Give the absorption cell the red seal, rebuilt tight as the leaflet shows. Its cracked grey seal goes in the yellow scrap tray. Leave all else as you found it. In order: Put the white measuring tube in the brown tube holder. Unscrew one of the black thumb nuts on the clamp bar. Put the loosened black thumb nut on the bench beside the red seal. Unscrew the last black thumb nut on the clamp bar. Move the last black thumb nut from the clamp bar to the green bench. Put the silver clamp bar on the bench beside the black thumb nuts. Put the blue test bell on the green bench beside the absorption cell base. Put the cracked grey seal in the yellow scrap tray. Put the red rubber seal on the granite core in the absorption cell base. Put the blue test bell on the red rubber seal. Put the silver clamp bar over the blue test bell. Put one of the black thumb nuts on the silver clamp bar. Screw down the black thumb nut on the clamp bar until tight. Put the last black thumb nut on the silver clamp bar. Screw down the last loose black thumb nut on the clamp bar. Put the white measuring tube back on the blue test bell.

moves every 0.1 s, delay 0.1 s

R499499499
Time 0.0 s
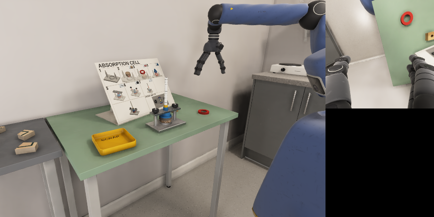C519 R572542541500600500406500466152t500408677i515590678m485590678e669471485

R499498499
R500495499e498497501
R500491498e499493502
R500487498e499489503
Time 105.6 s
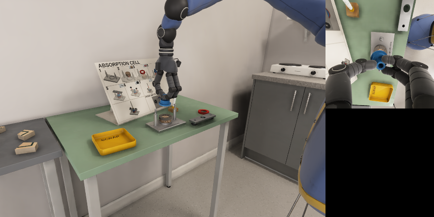C519 R503557451499600500563500422010t500482658i515514660m485515661e596428493

R467489467t500501500i500498499m500496498e468500474
R461498461t500501500e460505470
R462501460i500499499m500497498e460508470
R467509465e463513475
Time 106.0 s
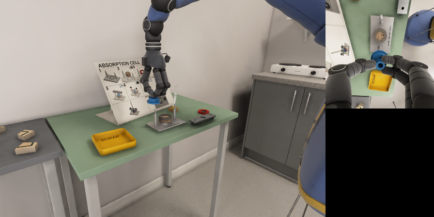C519 R489553438500600500563500422011t500480658i515513660m485514661e586426483

R474520471e467518482
R484536482t500502499i500498499e471526492
R492548491m500496498e476532502
R498550497e481533507
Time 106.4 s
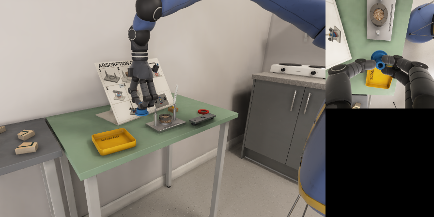C519 R479564429501600500563500422011t500480658i515514660m485515660e572432474

R500545497t500503499e484529507
R501533497
R501520498t500502499m500497498
R501509499t500501499i500499499m500499499
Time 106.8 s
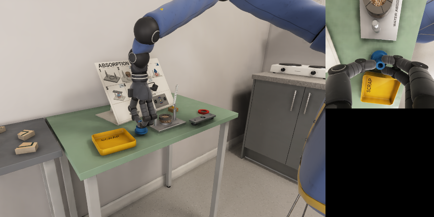C519 R479581428500600500563500422011t500480658i515514660m485514660e565443476

R501503500t500499500i500501500m500501500
R501500499t500498500i500502500m500502500
R501500499t500497500i500504500m500503500
Rt500496500i500505500m500505500
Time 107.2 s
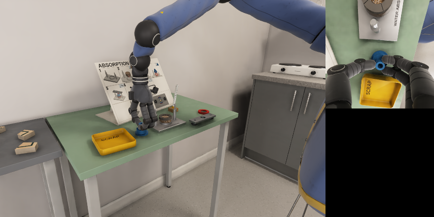C519 R479583428500600500563500422014t500479658i515515660m485516660e564445477

R500499499t500492500i500510500m500510500
Rt500496500i500509500
hold
Rm500502500
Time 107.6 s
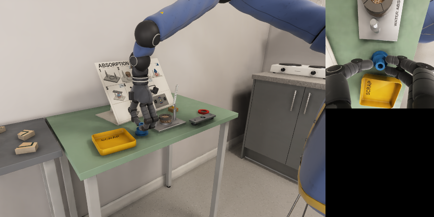C519 R479583428500600500563500422029t500472658i515524660m485525660e564445477

hold
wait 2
R500488499t500496500i500504500m500504500
R500475499t500490503i500512505m500512505
R501460499t500487509i500514509m500514509
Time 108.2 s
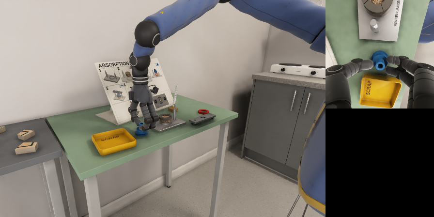C519 R479582428500600500563500422031t500472658i515526660m485526660e565444477

R504453499t500490508e515474494
R510455507e521473500
R519464516t500499501e526478509
R528479527e531486521
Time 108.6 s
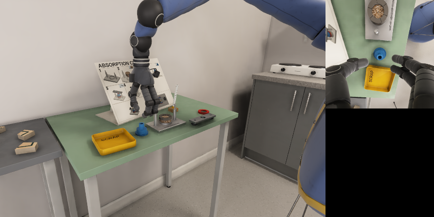C519 R480566428499600500563500422057t500460666i515540668m485540669e572434476

R534491533
R536498536
R535502534t500498501
R528512527501501499500e522504522
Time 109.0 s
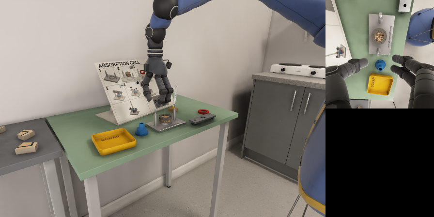C519 R494559442499600500563501422058t500460667i515540669m485540669e587429487

R521522519e511510517
R511534508e496519512
R504541503e488525510
R500537500e486523507
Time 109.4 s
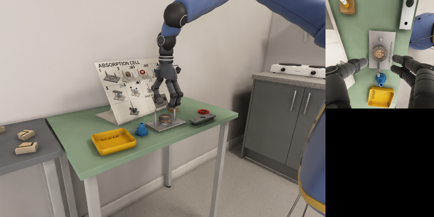C519 R504568451500600500562501422060t500458668i515540669m485540669e593433495

R500526499t500502497i500496494m500496494e490518506
R501513499t500505492i500495492m500495492e495510504
Ri500495493
Ri500496496m500496496
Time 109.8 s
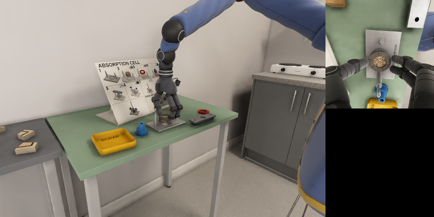C519 R504580452500600501562500422054t500460665i515537664m485536664e588440497

Rt500502502i500499500m500499500
Rt500501504i500498499m500497499
Rt500502503i500497499m500497499
Rt500501501i500498498m500498498
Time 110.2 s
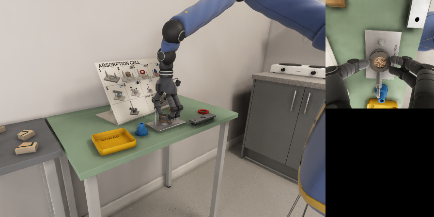C519 R504580452500600501562501422048t500463662i515534661m485534661e588440497

Rt500502498i500496498m500497498
Rt500505496i500496499m500496499
hold
R500495499i500495499m500496499
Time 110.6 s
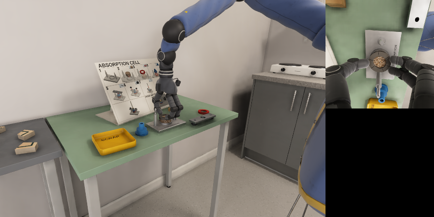C519 R504580452500600501562501422047t500463662i515533660m485533660e588440497

R501490498t500505498
R501478498t500506497i500494498m500495498
R500466498
R497459496500503500500t500507497m500494498e511480493
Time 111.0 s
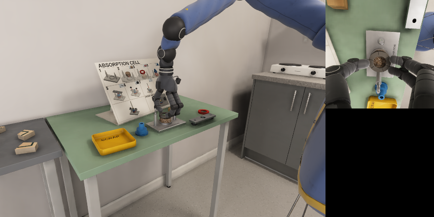C519 R504576452500600501562501422047t500463661i515533660m485532660e590438496

R493458492500507500500t500508497i500493498e506481489
R482470482500512500500e491490485
R469484471500516500500t500509497i500492498m500493498e473501480
R462496463500518499500t500509496e461510475
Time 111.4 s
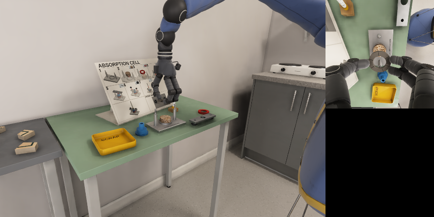C519 R500560448499600501554501416047t500463661i515533660m485532660e592430492

R460498461500519499500t500510496i500492497m500492497e459512473
R459497461500519500500i500491497e460513472
R459497461500519501500t500511496e461514470
R458499461500519501500e461516468
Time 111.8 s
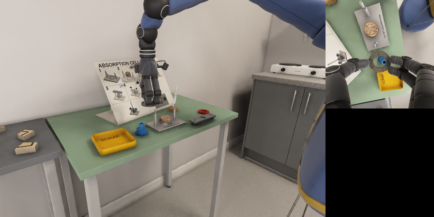C519 R486559436501600500533500406047t500463661i515533661m485532660e576433480

R459500460500519501500e462517466
R460502460500519501500e463519466
R461507461500519501500e464522466
R468519469500519501500
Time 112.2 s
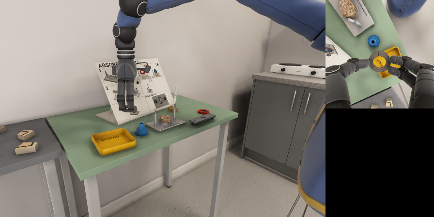C519 R467559418501600500503500400047t500463661i515532661m485532660e560440466

R477534478500517501500t500510496
R488539488500512501500
R496535496
R501521500
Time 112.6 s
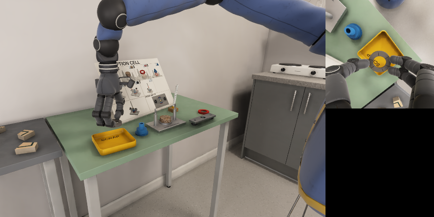C519 R456571408501600500479500402047t500463661i515532661m485532660e549452458

R502508500501500501500
hold
hold
R500507498
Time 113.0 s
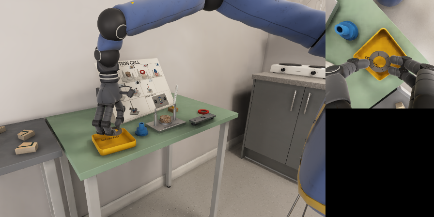C519 R456577408500600501478501402047t500463661i515532661m485532660e547455459

R499516497e495511499
R499521497e494514499
R500519498e495514501
R501514499e496511501
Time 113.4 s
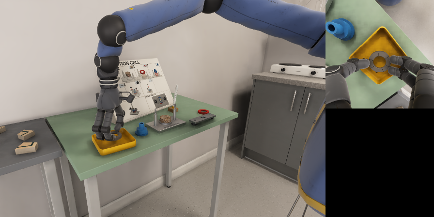C519 R456582407500600500478501402047t500463661i515532661m485532660e546459458

R501508500
R501503499
hold
R501500499
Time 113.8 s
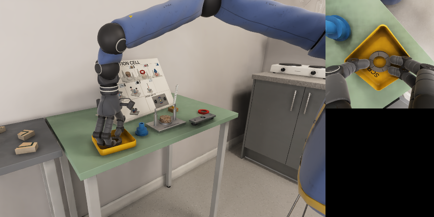C519 R456587407500600501478501402047t500463661i515532660m485532660e545461458

hold
Rt500507497i500493497m500494498
Rt500502499i500498499m500498499
Rt500499501i500501500m500501500
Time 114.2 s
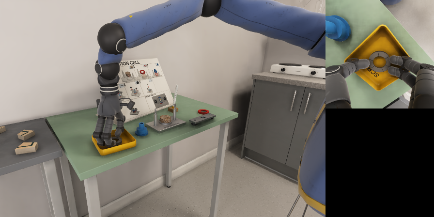C519 R456587407500600501478501402047t500463661i515532660m485532660e545461458

Rt500498503i500502500m500503500
R501499499499500500500t500496506i500504502m500504502
Rt500495507i500505504m500505504
Ri500504504
